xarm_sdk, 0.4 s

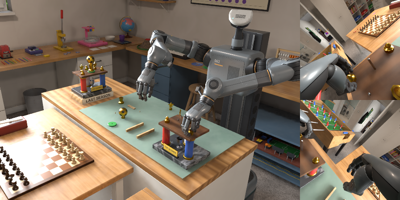R 655 -108 252, 0 0 -100, 97 25 0, 30, tips 17 24 124, 26 70 124, 6 70 124, -13 40 67. L 647 176 177, 2 0 -100, -100 8 -2, 30, tips 17 -24 123, 26 -70 124, 6 -70 125, -13 -40 67. Base. Camera 1521 832 799, -63 -66 -40, -73 68 2
right.set_servo_cartesian([654.7, -108.4, 252.0, -179.9, 0.0, 104.7])
right.set_gripper_position(262)
right.move_thumb(17.0, 24.1, 123.5)
right.move_index(25.7, 70.3, 124.2)
right.move_middle(5.6, 70.0, 124.1)
right.move_ring(-13.1, 40.0, 66.5)
left.set_servo_cartesian([647.5, 176.3, 177.3, -178.8, -0.1, -94.5])
left.set_gripper_position(265)
left.move_thumb(17.3, -23.7, 123.3)
left.move_index(25.7, -70.3, 124.4)
left.move_middle(5.6, -70.0, 124.8)
left.move_ring(-13.1, -40.4, 66.7)
base.move(0.0, 0.0, 0.0)

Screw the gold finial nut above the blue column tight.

right.set_servo_cartesian([654.9, -109.2, 251.4, -179.9, 0.0, 104.7])
right.set_gripper_position(261)
right.move_thumb(17.1, 24.5, 123.5)
right.move_index(25.6, 70.3, 124.2)
right.move_middle(5.6, 70.0, 124.0)
right.move_ring(-13.2, 40.0, 66.6)
left.set_servo_cartesian([648.6, 175.8, 177.0, -178.5, 0.1, -46.4])
left.move_thumb(17.3, -23.6, 123.6)
left.move_index(25.6, -70.4, 124.4)
left.move_middle(5.6, -70.2, 124.9)
left.move_ring(-13.2, -40.3, 66.1)
